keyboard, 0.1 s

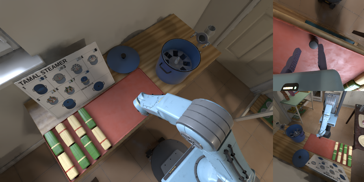R 123 773 162, 21 98 -6, -25 0 -97, 51. Base. Camera 1655, 8 93 37, 100 -8 0

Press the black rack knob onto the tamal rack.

> f1
